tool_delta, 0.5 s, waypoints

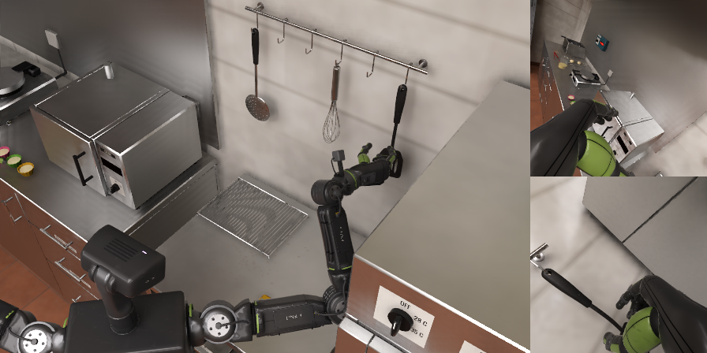R 288 999 1148, 27 7 96, 96 -4 -27, 24, tips 15 20 124, 15 74 125, 7 43 74, -10 40 66, -22 38 59. L -722 938 1101, 73 42 54, 59 0 -81, 96, tips 15 12 123, 21 -106 124, 4 -106 125, -13 -107 122, -28 -104 102. Camera 1561, -1 69 72, 100 2 0

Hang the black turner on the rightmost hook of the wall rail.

R461476448500500500500t500500500i501500500m500500499r500500499l500500499 L500500500500500500500
